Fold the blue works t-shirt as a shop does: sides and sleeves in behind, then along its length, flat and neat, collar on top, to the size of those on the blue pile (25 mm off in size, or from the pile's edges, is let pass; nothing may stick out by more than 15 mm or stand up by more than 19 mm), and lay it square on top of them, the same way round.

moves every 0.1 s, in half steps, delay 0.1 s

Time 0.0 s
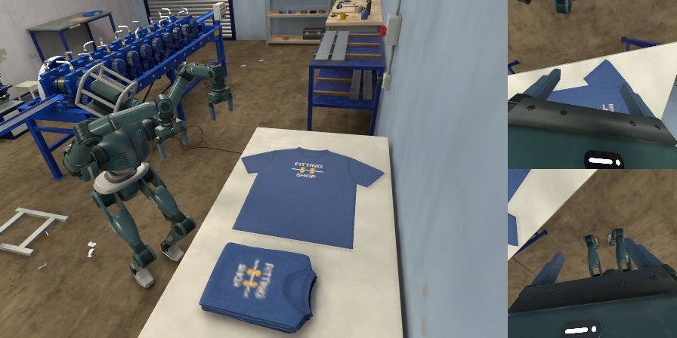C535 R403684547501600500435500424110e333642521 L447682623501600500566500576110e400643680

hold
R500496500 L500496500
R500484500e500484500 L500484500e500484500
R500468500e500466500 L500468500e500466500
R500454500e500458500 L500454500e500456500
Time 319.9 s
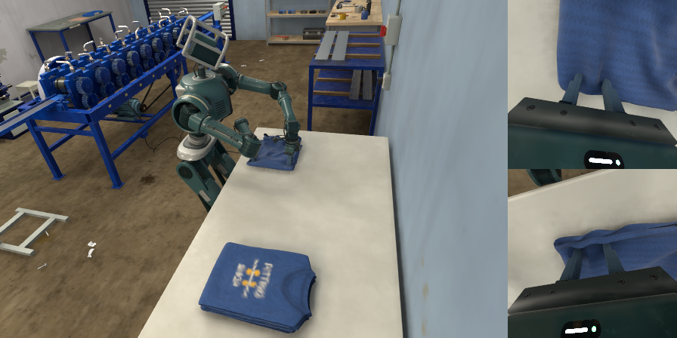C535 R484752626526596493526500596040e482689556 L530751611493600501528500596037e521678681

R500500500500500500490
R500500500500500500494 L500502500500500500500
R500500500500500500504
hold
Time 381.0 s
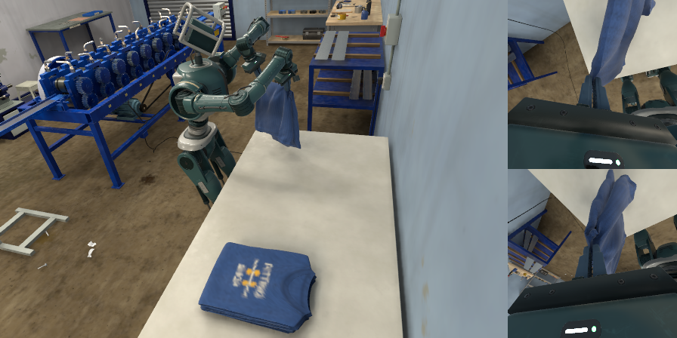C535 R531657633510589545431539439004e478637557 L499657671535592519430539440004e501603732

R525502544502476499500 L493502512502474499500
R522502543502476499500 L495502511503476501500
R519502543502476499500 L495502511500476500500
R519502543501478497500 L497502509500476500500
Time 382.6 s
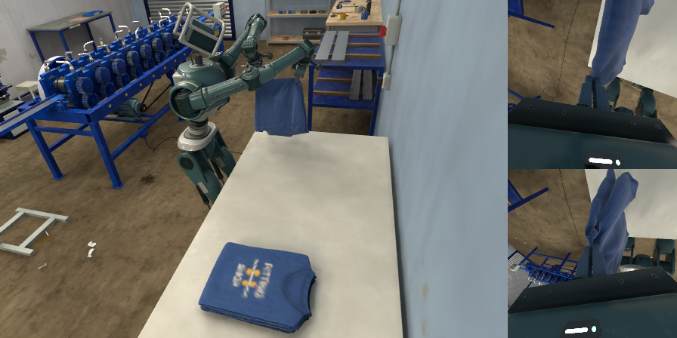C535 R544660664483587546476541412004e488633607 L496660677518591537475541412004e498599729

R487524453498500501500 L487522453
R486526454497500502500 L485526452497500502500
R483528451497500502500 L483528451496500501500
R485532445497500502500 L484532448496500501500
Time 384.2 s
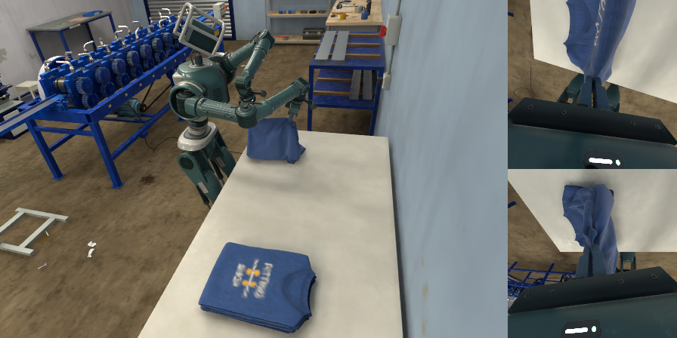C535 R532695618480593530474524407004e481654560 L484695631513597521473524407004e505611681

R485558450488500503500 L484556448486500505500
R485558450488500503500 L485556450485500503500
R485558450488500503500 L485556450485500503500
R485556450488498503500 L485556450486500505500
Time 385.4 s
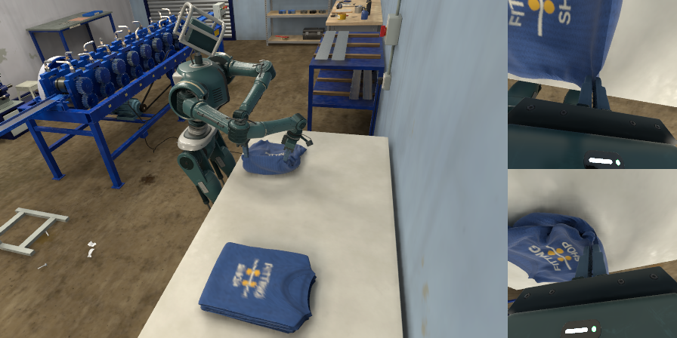C535 R522731585472596504473496404004e472666549 L474731598505600494473495404004e505645660

R490538461489500502500 L490538461487500502500e493568497
R490538463489500502500 L490538463489500502500e489562495
R491534465489500502500 L488534465489500502500e487554495
R490532468489500502500 L489530466489502502500e487548499
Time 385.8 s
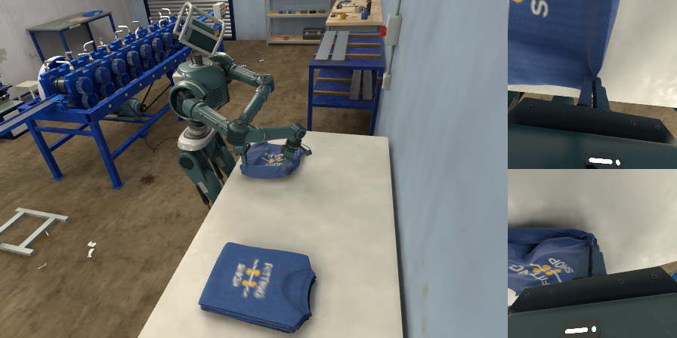C535 R520740576470595496473488404004e470668548 L472739589503599486473487405004e503660659

R491528470489500502500 L491528470489502502500e486542497
R492526474492500503500 L492528474491500501500e486542500
R494524477494500502500 L494522477492500503500e487534499
R497514488496500501500 L495512486
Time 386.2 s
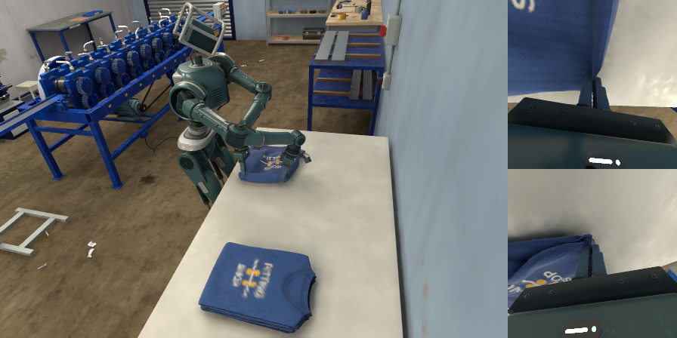C535 R518746570468594489474480406004e470670548 L470746582501598479473480406004e500671658

R498504497 L498504497497500499500
L500500500
hold
hold
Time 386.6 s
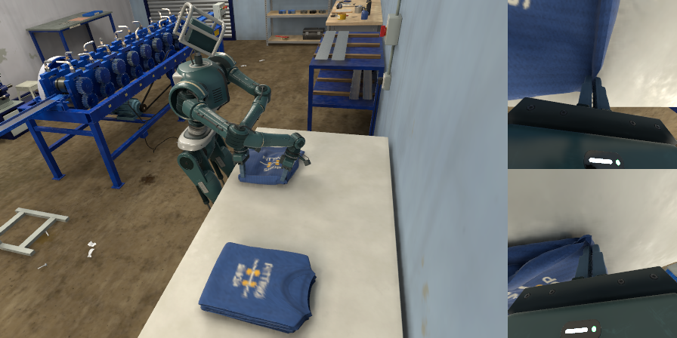C535 R517748568468594488474479406004e470671548 L469747581501597477473478406004e499673658

hold
R500500500500500500526 L500500500500500500526
hold
hold
hold
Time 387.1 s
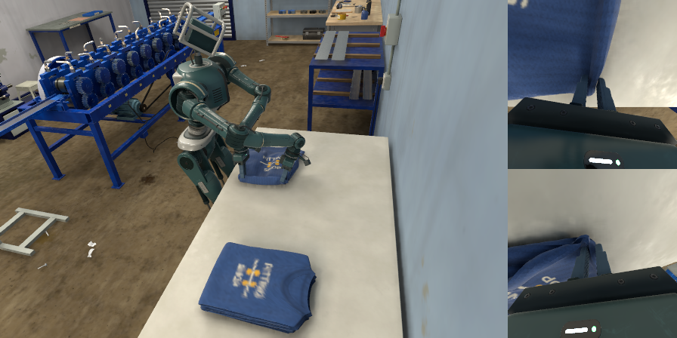C535 R517748568468594488474479406018e470671548 L469747580501597477473478406022e499672658

hold
hold
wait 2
R501488502 L499490503
R502468506502500499503 L502472506503500501503
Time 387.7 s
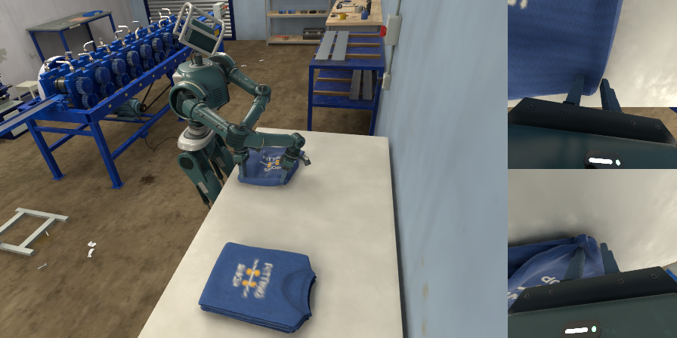C535 R517748568468594488474479406030e470671548 L469747580501597477473478406030e499672658

R503454512503500498505 L503458512504500499505
R505454518505498497500 L504454517504500499500
R509460523504498495503 L507460524506500498500
R511472531504500495500 L509472530506500498500
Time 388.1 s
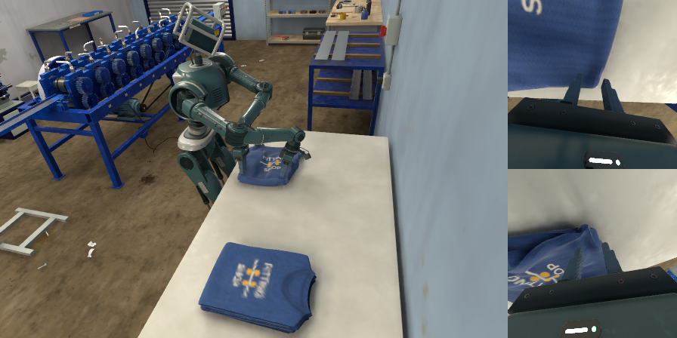C535 R518739571469595490474481405035e469667546 L470739583501598479473480406035e502668659

R515480543505500494500 L508480540506500498505
R520484554506498491500 L510484554507500500500
R526486562505498489505 L511486565507500500500
R530486569505500489500 L513488576507500500500
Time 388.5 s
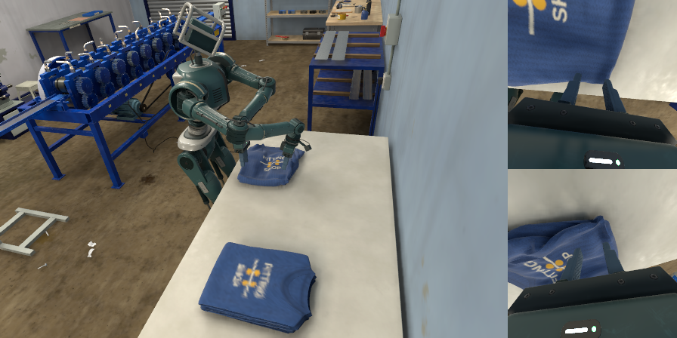C535 R521734580475596493474486404038e471665548 L472734592502599484473485405040e507664665

R535488576505500489500 L515490582508500502504
R537492579504500488500 L512492586508500502500
R534496578502500489500 L512496586508500502500
R532498575502498489500 L512498581508500502500
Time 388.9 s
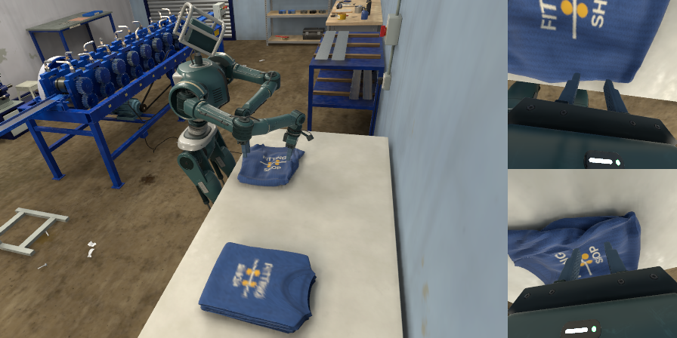C535 R529732596483598496473491404043e477665556 L474732610502599489473489404044e514661677

R532498572502498489500 L512500579507500500500
R530500569503500491500 L512502574507500500500e517488554
R531502566503500491500 L511504570506500501500e513488551
R528504563503500491500 L511504565506500501500e513490554
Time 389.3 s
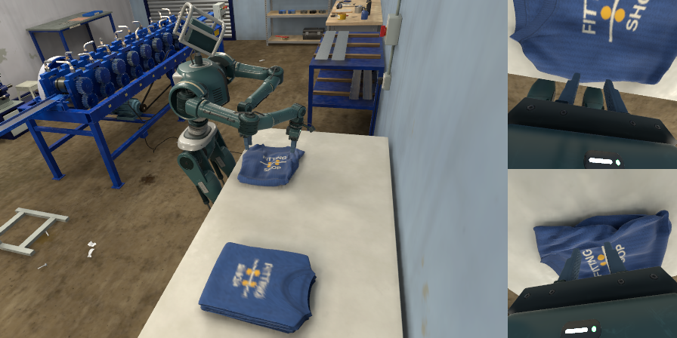C535 R536731612490600498473495404043e483666567 L477731627502600493473494404044e519659690

R526504560502500492500 L510504561506500501500e508492548
R523504555502500492500 L509504556506500501500
R521504549 L509504552504500502500
R519504543501500494500 L507504546504500502500
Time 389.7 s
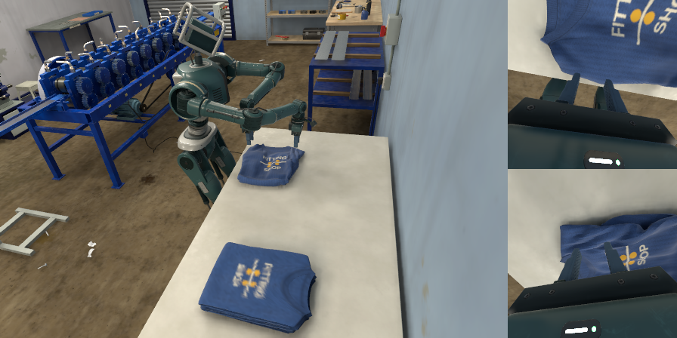C535 R541732626497600499473498404043e486667578 L479732641501600497473497404044e521657701

R513504530 L504504531
R506502513501500497500 L502502513
R501500502
hold
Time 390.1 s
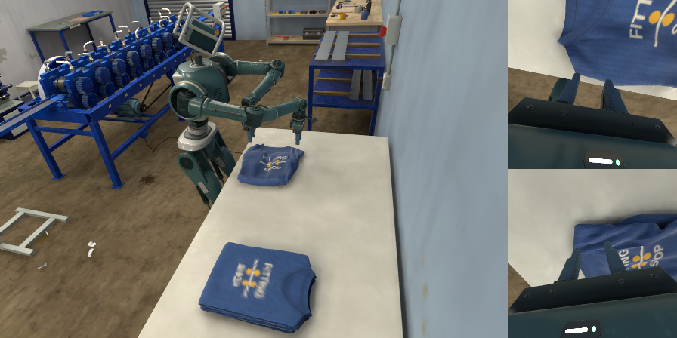C535 R544733632499600499473499404043e488667584 L480733648500600498473498404044e521657708

hold
R499512503 L502512506
R500524507 L503524512
R500534510 L503532515
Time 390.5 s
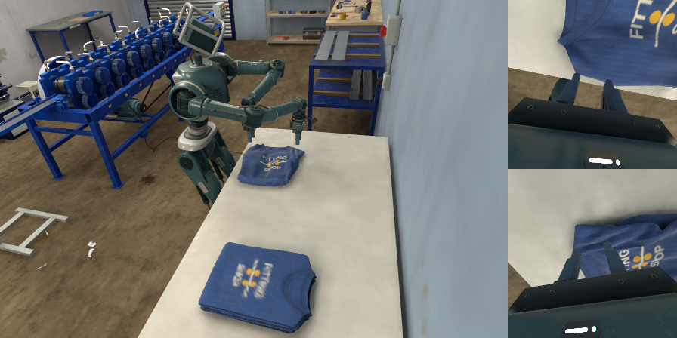C535 R544734632500600500473500404043e488667584 L480734648500600499473499404044e521657708

R501538509 L501536516
R502542506 L499540513500502500500
R501544504 L500542507
R499542503 L499542503e497520495
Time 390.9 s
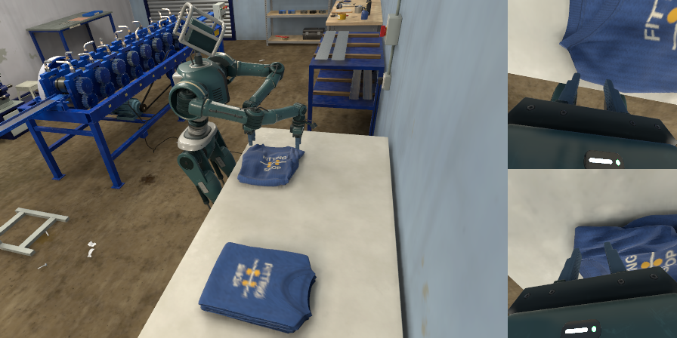C535 R544742634499600499473499404043e487671588 L480742651500600499473499404044e520662710

R500540500 L499540503
R500536500 L500534500
R500530500 L500528500
R500516500 L500516500
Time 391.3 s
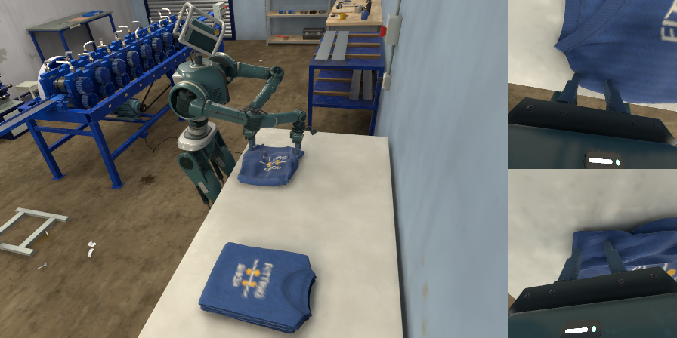C535 R544751634499600499473499404043e486676592 L480750652500600499472499404044e519667710

hold
hold
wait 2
R500504500 L500504500
R500506500500500500496 L500506500500500500494
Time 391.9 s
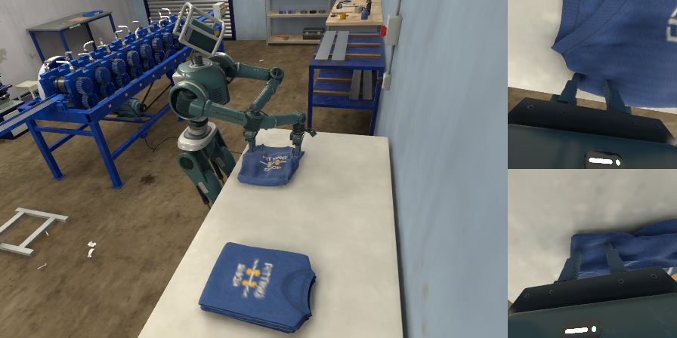C535 R544753634500600499473499404043e486677592 L480752652500600498472498404044e519668710

R501506502 L500506500
hold
hold
R500500500500500500494 L500500500500500500495
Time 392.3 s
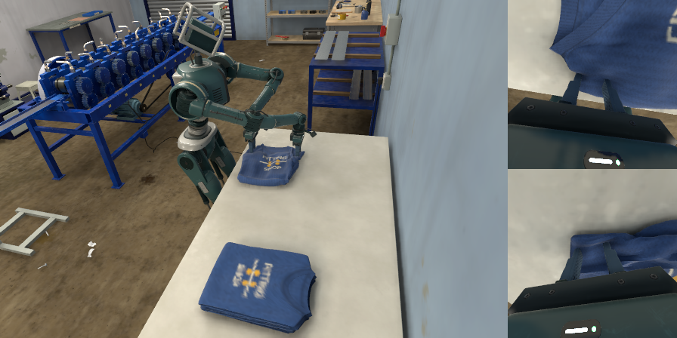C535 R544754635499600499473499404039e486677593 L480753652500600498472498404038e519669710

hold
hold
hold
R500502500500500500496 L500502500500500500495
hold
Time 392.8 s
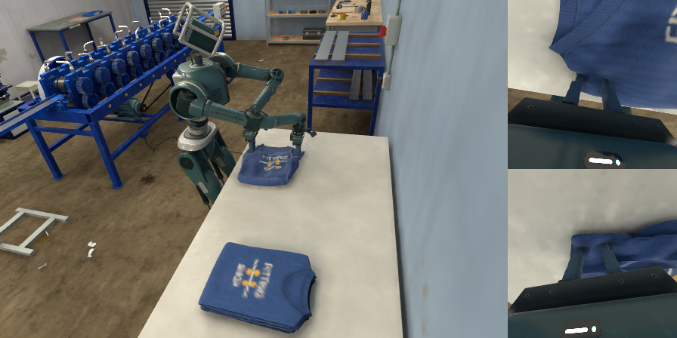C535 R544754635499600499473499404033e486677593 L480753652500600498472498404033e519669710

hold
hold
R500500500500500500493 L500500500502500499494
hold
hold
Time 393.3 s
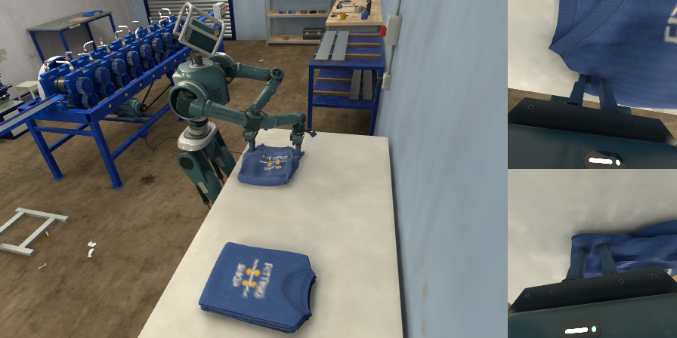C535 R544754635499600499474499404023e486677593 L480753652500600498472498404023e519669709

hold
R500502500502500499496 L501502502500500500495
hold
hold
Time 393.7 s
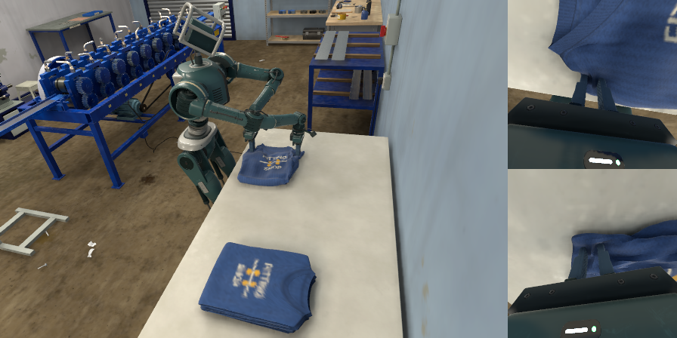C535 R544754635500600499474499404019e486677593 L480753652500600499472499404018e519669709

hold
R500500500500500500494 L500500500500500500495
hold
hold
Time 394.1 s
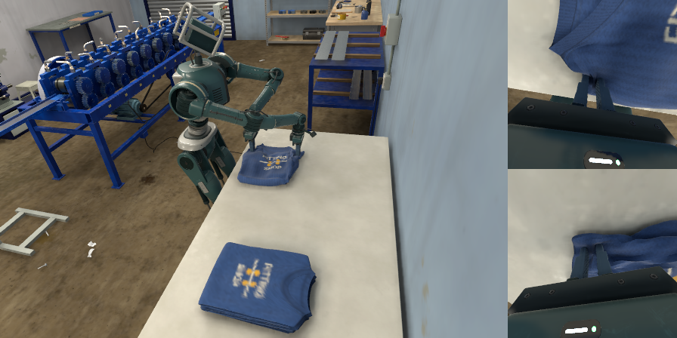C535 R544754635500600500474500404014e486677592 L480753652500600498472499404014e519669709

R500502500500500500496 L500502500500500500495
hold
R500502500500500500497 L500502500501500502497
hold
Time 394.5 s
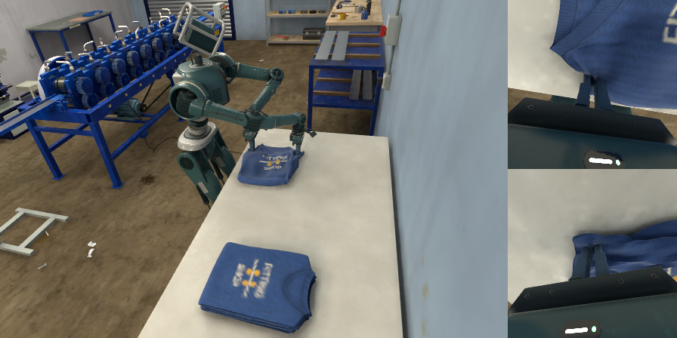C535 R544754634500600500473500404010e486677592 L480753652500600498472498404009e519669709

L500502500500500500500
hold
hold
L500502500500500500490
hold
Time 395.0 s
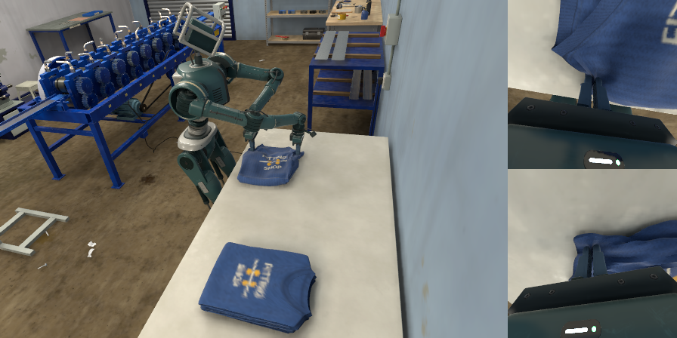C535 R544754635500600500473500404005e486677592 L480753652500600499472499404005e519669709

hold
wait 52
R502484499 L500486500
R502466499 L500468500
R501452494 L501454497e506468498
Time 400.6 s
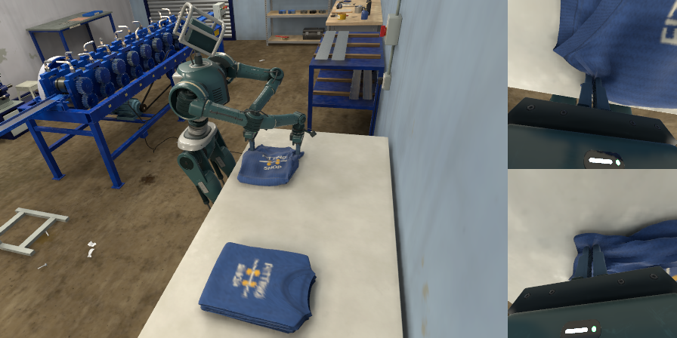C535 R544752634500600500473500404005e486676592 L480752652500600498472498404004e519668710

R502446492500500500495 L500448493e508464497
R502442489 L498442489e507464495
R502440484 L498440489e504464492
R500436483 L497438485e504462488
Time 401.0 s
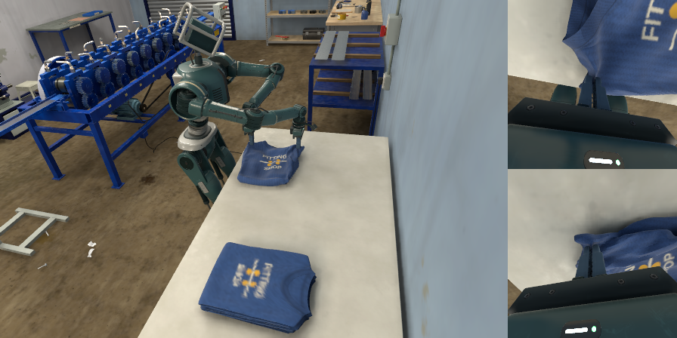C535 R545741633500600500473500404003e487671586 L480741651500600498472498404004e521661709

R500436478 L496438481
R501438473 L496440473
R499440467 L494442470
R499444462 L492444464
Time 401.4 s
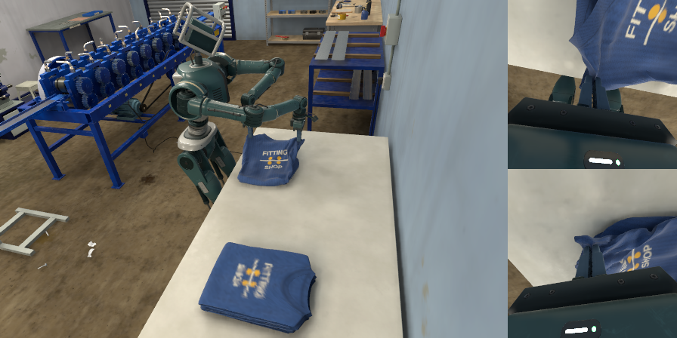C535 R545727628500600500473500404003e487664580 L480727646500600498472499404004e521653706

R497448461 L493446461
R496452459 L493452461
R495456460 L491458462
R497464463 L491464465
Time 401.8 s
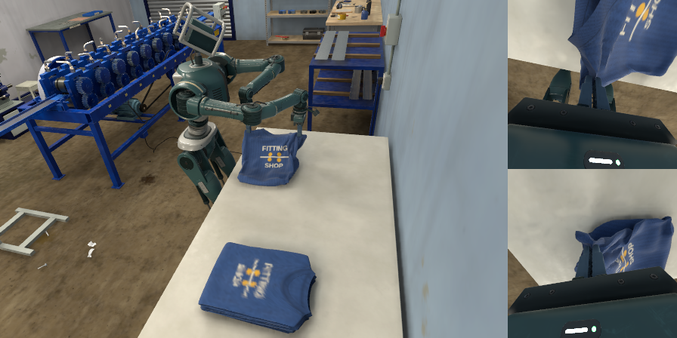C535 R544715619500600500473500404003e486658571 L478715638500600499472499404004e521647699

R499472470 L494472470
R500484483 L496484483
R499494496
hold
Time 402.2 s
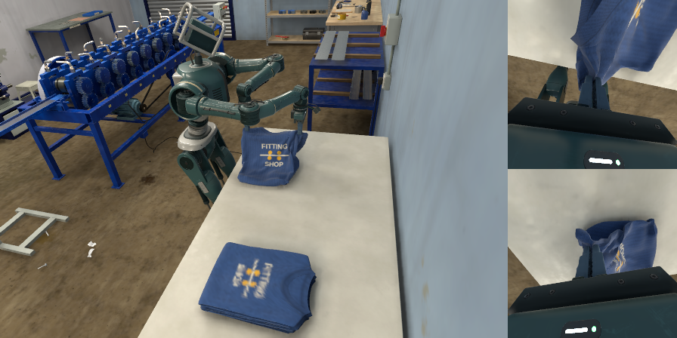C535 R544709613500600500473500404003e484655567 L477709632500600499472499404004e520644693

hold
hold
hold
hold
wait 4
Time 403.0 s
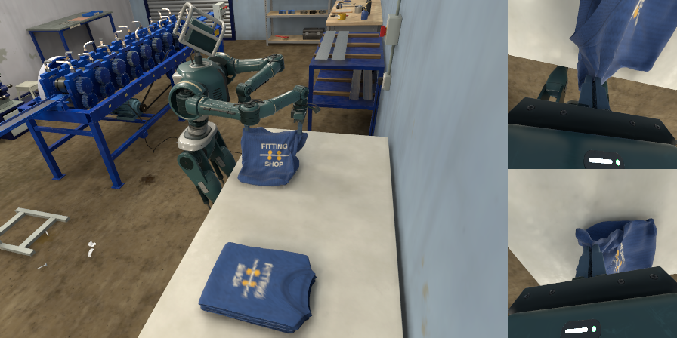C535 R544709613500600500473500404003e484654567 L477709632500600499472499404004e520644693

B500498500
B500495500
B500492500
B500489500
B500486500
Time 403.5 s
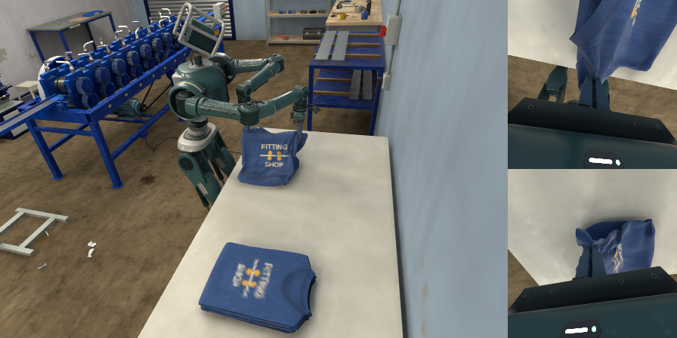C535 R543709611500600499473499404003e484655565 L476709631500600499472499404004e519644691

B499483500
B499480500
B500478500
B500475500
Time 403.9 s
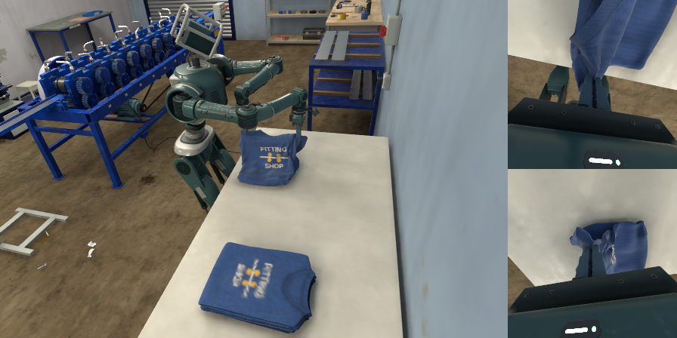C535 R541709604500600499473499404003e482655558 L474709624500600499472499404004e517644685

B500473500
B500471500
B500469500
B500467500
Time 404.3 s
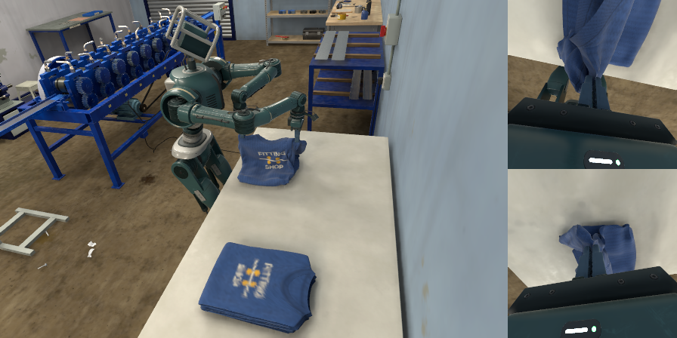C535 R538709593500600500473500404003e479655547 L471709612500600499472499404004e514644673

B499466500
B499465500
L500500500 B500463500
B500462500
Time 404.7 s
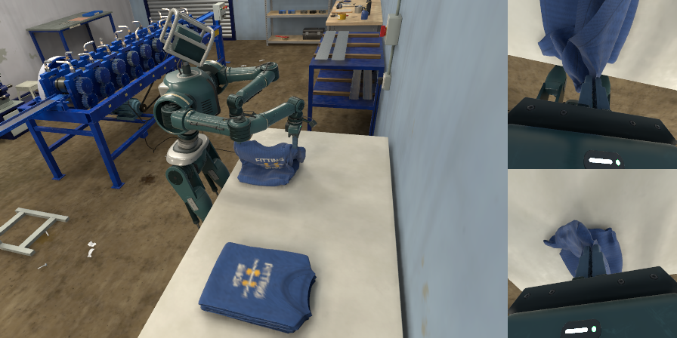C535 R533709578500600500473500404003e474655532 L466709598500600499472499404004e510644659

B500462500
B500462500
B500461500
B499461500
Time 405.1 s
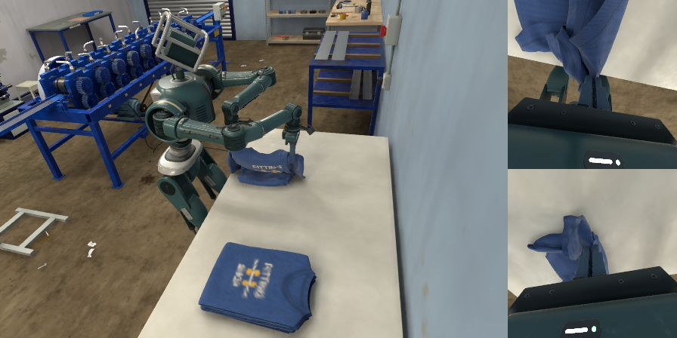C535 R529709562500600500473500404003e470655516 L462709581500600499472499404004e505644642

B499461500
B500462500
B500463500
B500464500
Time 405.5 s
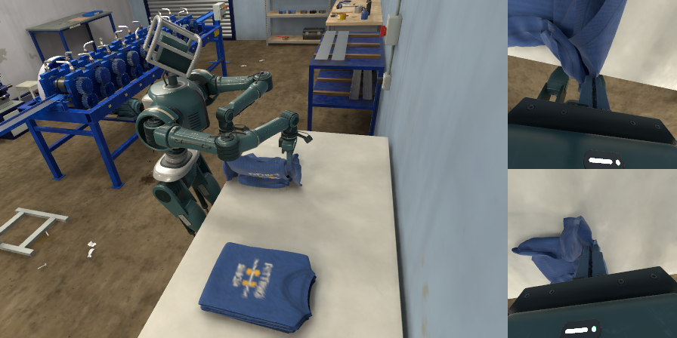C535 R524709546500600500473500404003e465655499 L457709565500600499472499404004e500644626

B499465500
B499466500
B500468500
B500470500
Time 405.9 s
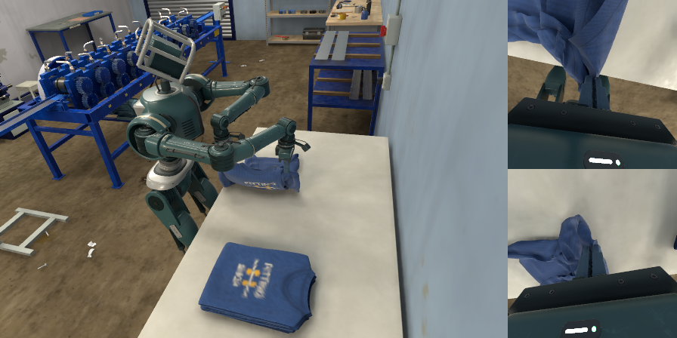C535 R520709531500600500473500404003e461655484 L453709550500600499472499404004e496644611

B500472500
B500474500
B500477500
B500479500
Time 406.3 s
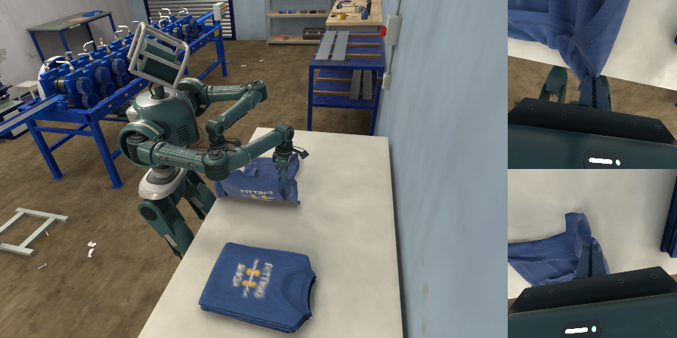C535 R516709518500600500473500404003e457655472 L449709538500600499472499404004e493644599

B500482500
B499484500
B499487500
B500490500
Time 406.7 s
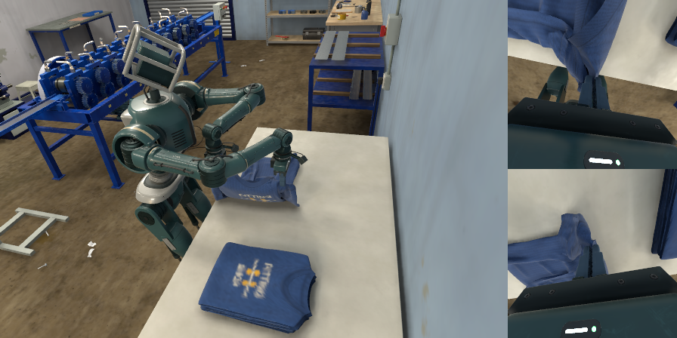C535 R514709510500600500473500404003e455655464 L447709530500600499472499404004e490644591

B500494500
B500497500
hold
hold
